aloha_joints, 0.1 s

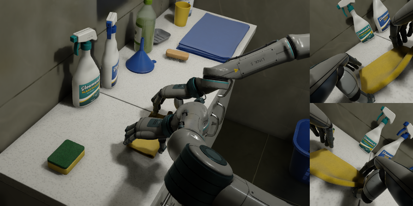R joints 123 31 43 96 67 29 -120, 644 -69 902, 11 14 -98, 96 25 14, 42, tips 15 19 122, 21 77 123, 4 75 123, -12 75 120, -27 77 107. L joints 120 30 53 107 39 71 -93, 603 73 903, 16 -6 -98, -95 -28 -14, 85, tips 16 3 122, 21 -98 121, 4 -96 124, -13 -97 120, -29 -94 103. Torso joints 747. Camera 142 731 1689, 44 -65 -62, -77 -62 10
[2.089, 0.523, 0.920, 1.863, 0.689, 1.241, -1.617, 0.91, 0.016, 0.003, 0.122, 0.021, -0.098, 0.121, 0.004, -0.096, 0.124, -0.013, -0.097, 0.120, -0.029, -0.094, 0.103, 2.144, 0.535, 0.749, 1.678, 1.176, 0.513, -2.099, 0.45, 0.015, 0.019, 0.122, 0.021, 0.077, 0.123, 0.004, 0.075, 0.123, -0.012, 0.075, 0.120, -0.027, 0.077, 0.107, 0.747]

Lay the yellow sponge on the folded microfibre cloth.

[2.089, 0.522, 0.921, 1.863, 0.690, 1.241, -1.617, 0.91, 0.017, 0.003, 0.122, 0.022, -0.097, 0.121, 0.004, -0.098, 0.123, -0.013, -0.099, 0.119, -0.028, -0.096, 0.101, 2.144, 0.535, 0.749, 1.678, 1.176, 0.513, -2.099, 0.43, 0.015, 0.020, 0.122, 0.021, 0.075, 0.123, 0.004, 0.075, 0.123, -0.012, 0.076, 0.120, -0.027, 0.077, 0.107, 0.747]
